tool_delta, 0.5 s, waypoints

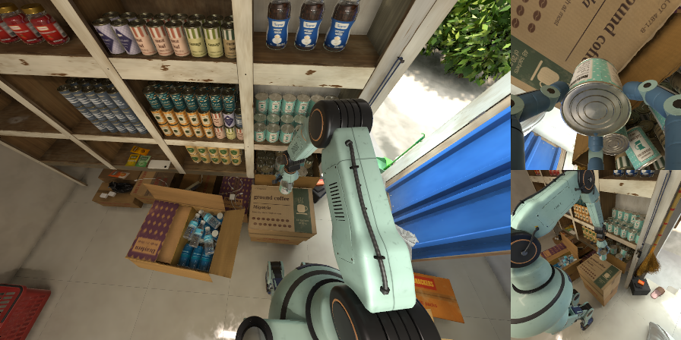R 172 833 430, 4 100 3, -5 -2 100, 67, tips 0 -40 146, 34 21 146, -38 22 146. Base. Camera 1079, 0 85 52, 100 0 0

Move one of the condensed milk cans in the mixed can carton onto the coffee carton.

R496487526501499540485t500526491i467482486m534481486 B500500500
